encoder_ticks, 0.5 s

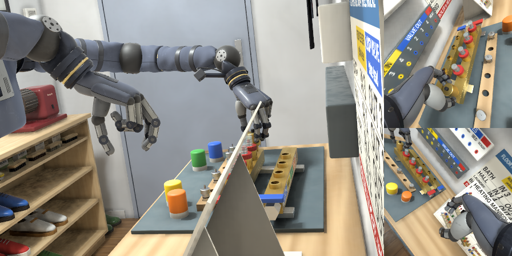R joints 117 66 -117 134 -117 61 -116, 458 -216 215, 1 0 -100, 98 20 1, 46, tips 15 16 124, 24 77 125, 6 77 125, -10 40 66, -21 39 59. L joints 73 40 -78 66 99 -54 -37, 662 222 99, 0 1 -100, -59 81 1, 34, tips 16 -23 124, 24 -72 125, 6 -71 125, -10 -42 56, -22 -42 51. Torso joints 754. Base. Camera 688 -990 399, -15 97 -21, 98 12 -14
3379,2803,715,3568,714,2741,727,46,15,16,124,24,77,125,6,77,125,-10,40,66,-21,39,59,2884,2507,1156,2796,3177,1429,1629,34,16,-23,124,24,-72,125,6,-71,125,-10,-42,56,-22,-42,51,754,0,0,2048

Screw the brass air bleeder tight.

3377,2803,714,3568,711,2740,728,45,14,16,124,24,76,125,6,76,125,-10,40,66,-21,39,59,2923,2545,1052,2994,2738,1471,2457,37,15,-21,124,24,-73,125,6,-73,125,-10,-41,64,-22,-40,57,756,0,0,2048
